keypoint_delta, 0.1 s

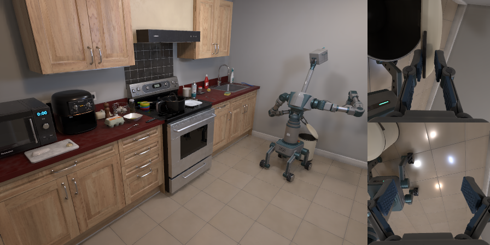R 1992 816 2488, 0 100 0, 58 0 -81, 96. L 1720 1104 2824, 62 72 -32, 63 -70 -33, 18. Base. Camera 1649, 0 36 93, 100 0 0

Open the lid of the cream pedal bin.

R500500500500500500500500500 L521479490488515505491506503 B500500500
